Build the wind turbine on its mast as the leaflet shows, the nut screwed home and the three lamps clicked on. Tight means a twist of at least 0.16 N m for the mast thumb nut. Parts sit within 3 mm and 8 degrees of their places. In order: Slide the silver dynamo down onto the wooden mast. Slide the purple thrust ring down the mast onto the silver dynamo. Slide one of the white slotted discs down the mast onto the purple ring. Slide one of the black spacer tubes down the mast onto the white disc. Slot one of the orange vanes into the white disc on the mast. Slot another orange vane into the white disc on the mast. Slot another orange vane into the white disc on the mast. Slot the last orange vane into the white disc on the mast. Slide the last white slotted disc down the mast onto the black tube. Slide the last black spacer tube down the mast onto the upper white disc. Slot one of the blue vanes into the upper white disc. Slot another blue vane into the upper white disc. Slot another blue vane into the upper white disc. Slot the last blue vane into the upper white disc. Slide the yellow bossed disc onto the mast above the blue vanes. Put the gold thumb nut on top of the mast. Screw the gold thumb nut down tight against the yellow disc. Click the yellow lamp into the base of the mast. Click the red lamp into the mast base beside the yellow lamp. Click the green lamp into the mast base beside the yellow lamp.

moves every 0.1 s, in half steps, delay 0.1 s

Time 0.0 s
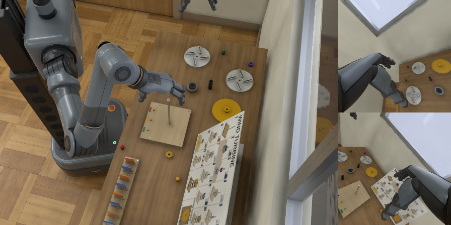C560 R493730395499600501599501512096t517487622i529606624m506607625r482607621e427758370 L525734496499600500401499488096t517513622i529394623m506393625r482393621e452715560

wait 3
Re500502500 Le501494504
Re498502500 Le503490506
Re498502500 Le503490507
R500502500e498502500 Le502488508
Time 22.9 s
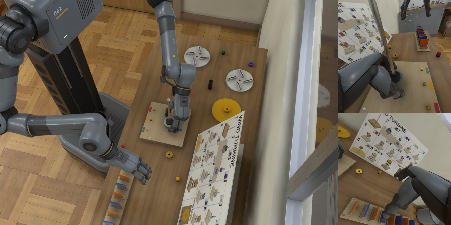C560 R466796362502600500591498458096t517487622i529606623m506607625r482607621e356760395 L500825426458590489477501597062t517493624i527414624m506414624r487460565e489758536

L524466508r500500502
L544456518502494500500
L561458531502488500500e522472530
L574468555500472502500
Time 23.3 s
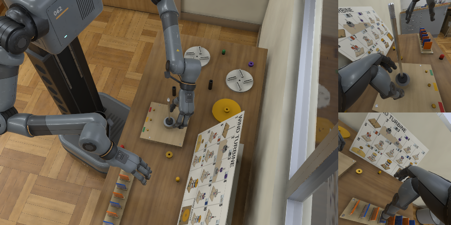C560 R465796362502600500591498458096t517487622i529606623m506607625r482607621e356760395 L509817429459590488472500596062t517493624i527414624m506414624r487460566e493754540

L578476576501456504500
L576486587501448506500
L578490589499446506500
L581492590499446506500
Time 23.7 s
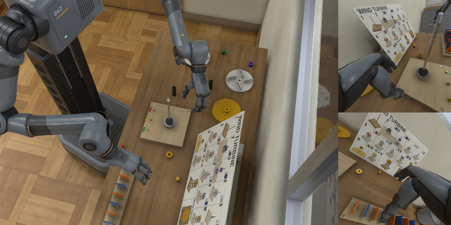C560 R466796362502600500591498458096t517487622i529606623m506607625r482607621e356760395 L525813447462589474440498580062t517493624i527414624m506414624r487460566e489752556

L582494588499448506500
L582496586499446506500
L580498584499446504500
L578500587499446504500
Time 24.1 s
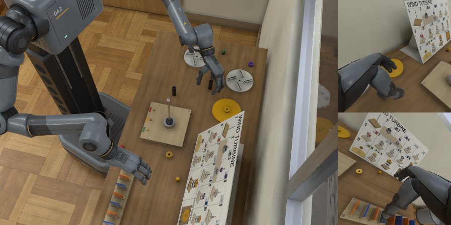C560 R466796362502600500591498458096t517487622i529606623m506607625r482607621e356760395 L542812465472587459414496551062t517493624i527414624m506414624r487460567e481752566

L581502590497446505500
L582506588496446503500
L582510586496446503500
L580510586496446503500
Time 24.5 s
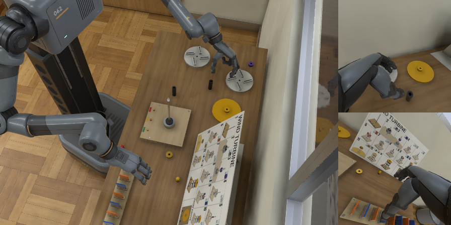C560 R466796362502600500591498458096t517487622i529606623m506607625r482607621e356760395 L560812484488585449401494513062t517493624i527414624m506414624r487460567e474757568

L578512587496446503500
L578514587496446503500e490524471
L578518585496446503500e499522465
L569518574496450501500e504520460
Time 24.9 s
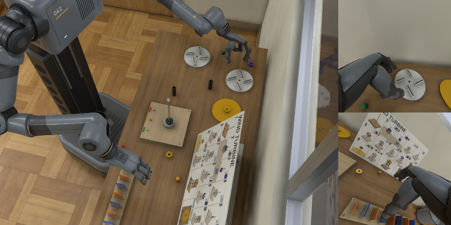C560 R465796362502600500591498458096t517487622i529606623m506607625r482607621e356760395 L577815502507583445404491474062t517493624i527414624m506414624r487460567e472761563

L559520562496458501500
L544518546498468500500
L528512531500478500500
L513506514500488500500
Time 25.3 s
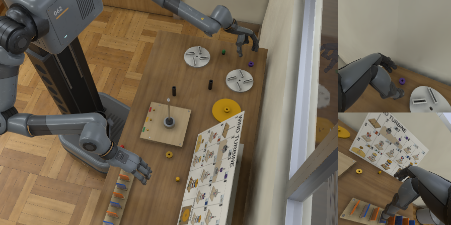C560 R466796362502600500591498458096t517487622i529606623m506607625r482607621e356760395 L587818513520582446413490452062t517493624i527414624m506414624r487460567e474764556

hold
L500500500
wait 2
Lt500502500i500497501m500505499
Lt500508500i501491501m500521490
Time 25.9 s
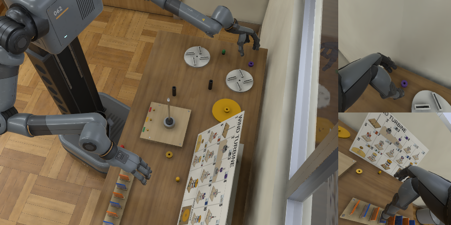C560 R466796362502600500591498458096t517487622i529606623m506607625r482607621e356760395 L587818513521582447414490450062t517493624i527414624m506414624r487460567e474764555

Lt500515500i501486500m500535473
Lt500517498i501488499m500533462
Lt501512498i501490498m500519464
hold
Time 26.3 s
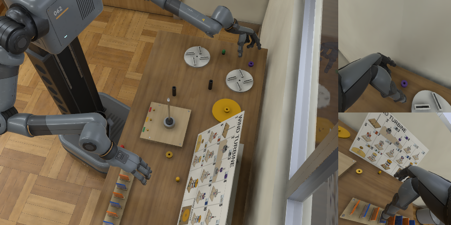C560 R466796362502600500591498458096t517487622i529606623m506607625r482607621e356760395 L587818513521582447414490450067t516509623i529399625m506453590r487460567e474764555

hold
Lm500500497
L500502500t499498501i499508502
L503512493t500492502i499513502m500500499
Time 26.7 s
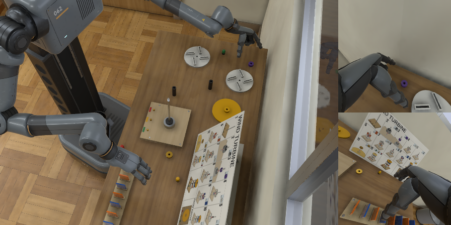C560 R466796362502600500591498458096t517487622i529606623m506607625r482607621e356760395 L587818513521582447414490450070t517512622i529397624m506456575r487460567e474764555

L504522489t500489502i499515501
L504528487t500488501i499511500
L504528489t500488500i499510500
L504526489t500490500i499510500
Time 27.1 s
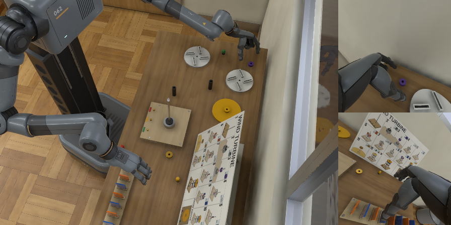C560 R466796362502600500591498458096t517487622i529606623m506607625r482607621e356760395 L588824511521582447414489450046t517498624i527414625m506456575r487460567e475765551

L506524487500498498500t500490500i500503500
L507524484t500497500i500503500
L509522482t500498500
L508522486t500499500
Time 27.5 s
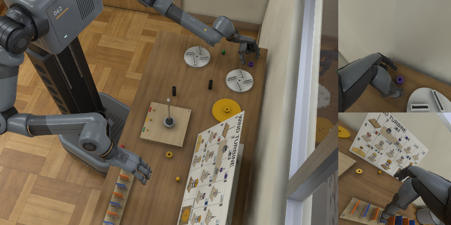C560 R466796362502600500591498458096t517487622i529606623m506607625r482607621e356760395 L590829507522582447414490449036t517491624i527420625m506456575r487460567e477766545

L505520493
L502512498t500497500
L500504500
Lt500499499i500504499
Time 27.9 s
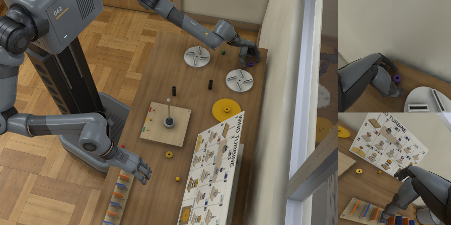C560 R465796362502600500591498458096t517487622i529606623m506607625r482607621e356760395 L590832506522582447414490449033t517488624i527420625m506456575r487460567e478766543

Lt500493499i499511498m500500497r500500498
Lt500486498i498517497r500500497
Lt501478497i498521495m500500497r500500497
Lt501480496i498518495m500500497r500500497
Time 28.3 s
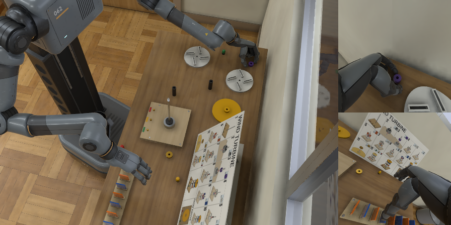C560 R466796362502600500591498458096t517487622i529606623m506607625r482607621e356760395 L590832506522582447414490449011t517474622i525438622m506456572r487460564e478766543

Lt499506502i500492503m500500503r500500503
Lt501500500i500499501m500500503r500500503
Lt501491498i499508498m500500499r500499500
Lt502479494i499519493r500500497
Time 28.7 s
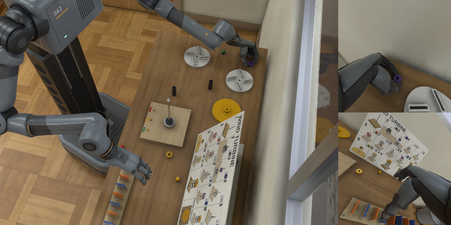C560 R466796362502600500591498458096t517487622i529606623m506607625r482607621e356760395 L590832506522582447414490449009t517473622i525438623m506456573r487460565e478766543

Lm500500497r500500497
Li498516494m500500497r500500497
Lm500500497r500500497
Lt504482495i499517494m500500497
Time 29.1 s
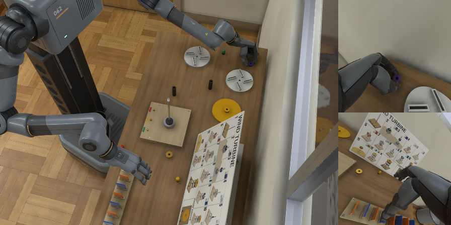C560 R465796362502600500591498458096t517487622i529606623m506607625r482607621e356760395 L590832506522582447414490449007t516471622i525439623m506456569r487460561e478766543

Lm500500497r500500497
hold
Lm500500497r500499498
L500498498
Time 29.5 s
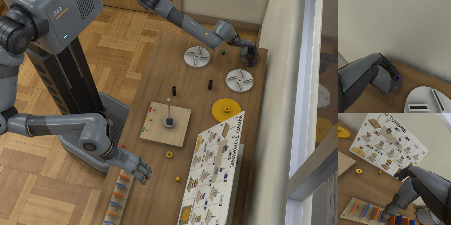C560 R465796362502600500591498458096t517487622i529606623m506607625r482607621e356760395 L590832506522582447414490449007t516471622i525439624m506456565r487459558e478766543

L497482496500502500500
L492464491500506500500m500499499r500499499
L475452474500514500500e486496542
L452450454500524500500
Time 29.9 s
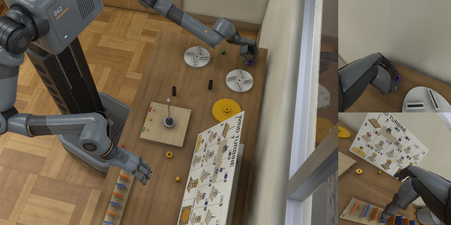C560 R466796362502600500591498458096t517487622i529606623m506607625r482607621e356760395 L588825504520582446412490454007t516471622i525439624m506455563r487458557e476765548

L436450441500534500500
L427450437498540500500
L421450432498544502500
L421450428498544502500e499474549
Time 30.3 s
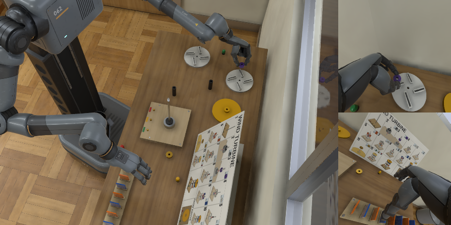C560 R466796362502600500591498458096t517487622i529606623m506607625r482607621e356760395 L573814491504582443403490479007t516471622i525439624m506455563r487458557e472764559

L423450427498544500500e508472543
L423450429500542500500e513472536
L421450430500542502500e518472527
L421448428498544502500
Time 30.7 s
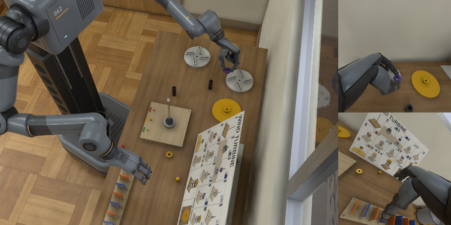C560 R466796362502600500591498458096t517487622i529606623m506607625r482607621e356761395 L556804476487582444401490509007t516470622i525439624m506455563r487458557e473758566

L423446427498544502500
L423446427498544500500
L425446427498542500500t505483495i498518493r500499500
L424446425498542502500
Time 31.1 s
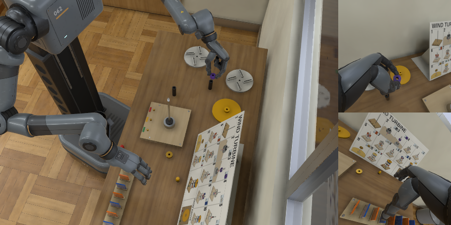C560 R466796362502600500591498458096t517487622i529606623m506607625r482607621e356760395 L539793461470581450409490539007t516471622i525439624m506455563r486458557e479753567

L423446427500544502500
L421448428500544500500
L421448428498542500500
L419448428498542502500
